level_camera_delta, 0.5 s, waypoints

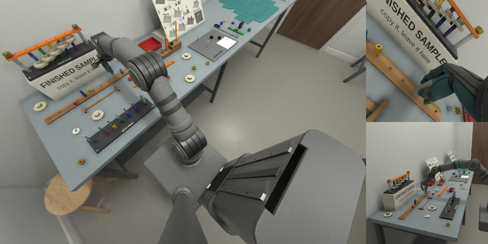R -403 483 556, 0 100 0, -73 0 69, 11, tips 13 27 105, 20 50 106, 5 51 105. Base. Camera 551, 0 90 44, 100 0 0

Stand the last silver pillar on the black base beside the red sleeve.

R503454377500506500489t500511497i500496498m500494498
